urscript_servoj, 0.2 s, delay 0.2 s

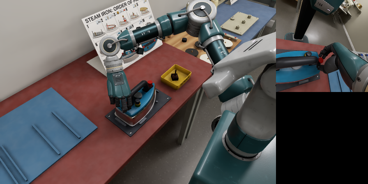R joints 120 38 -121 97 -31 80 81, 438 -86 105, 1 0 -100, -78 63 -1, 25, tips 15 27 125, 24 66 125, 6 67 125, -10 40 65, -21 39 59. Torso joints 560. Base. Camera 113 308 707, 38 -57 -72, -83 -56 0
servoj([2.0888, 0.6699, -2.1149, 1.6883, -0.5441, 1.3981, 1.4052])
rq_move(189)
set_thumb([0.015, 0.027, 0.125])
set_index([0.024, 0.066, 0.125])
set_middle([0.006, 0.067, 0.125])
set_ring([-0.010, 0.040, 0.065])
set_little([-0.021, 0.039, 0.059])
set_torso([0.560])
set_base([0.000, 0.000, 0.0000])

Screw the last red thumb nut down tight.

servoj([2.0423, 0.5950, -2.0664, 1.6234, -0.5823, 1.5698, 1.1953])
rq_move(188)
set_thumb([0.015, 0.027, 0.124])
set_index([0.023, 0.067, 0.126])
set_base([0.000, 0.000, -0.0002])
